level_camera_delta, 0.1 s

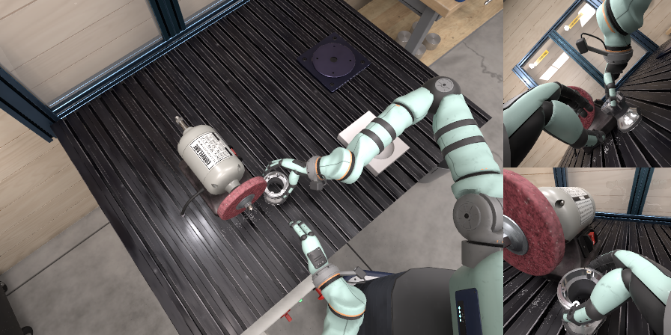R 18 871 295, -55 72 -43, -61 1 79, 65, tips 13 1 105, 18 79 105, 3 78 106. L 73 845 161, -35 72 60, 37 69 -62, 34, tips 12 -16 105, 18 -63 105, 3 -63 105. Camera 943, -5 93 37, 100 5 0

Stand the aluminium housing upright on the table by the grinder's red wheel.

R500502500500500500487t499500500i500500501m500500501 L500500500500500500501t500500500i500500500m500500500
